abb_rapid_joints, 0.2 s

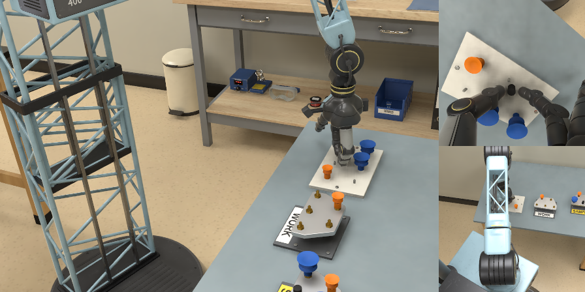R joints -31 73 5 91 -16 17 -92, 603 378 890, 0 0 -100, -76 64 0, 23, tips 0 -24 176, 30 123 158, 0 22 178, -30 123 158. Torso joints 853. Camera 1327 -689 1709, -64 57 -52, 70 71 -8
MoveAbsJ [-31.2,73.2,4.8,90.6,-16.1,16.7,-91.9], vmax, fine, tool0;
g_MoveTo 23.0;
Set_thumb [0.0,-24.2,175.8];
Set_index [30.3,123.3,158.3];
Set_middle [0.0,22.1,178.3];
Set_ring [-30.3,123.3,158.3];
Set_torso [853.1];

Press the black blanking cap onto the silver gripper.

MoveAbsJ [-31.2,73.6,4.7,90.4,-16.1,16.4,-91.9], vmax, fine, tool0;
g_MoveTo 23.8;
Set_thumb [0.0,-24.6,176.1];
Set_index [30.3,125.3,157.0];
Set_middle [0.0,22.3,178.4];
Set_ring [-30.3,125.3,157.0];
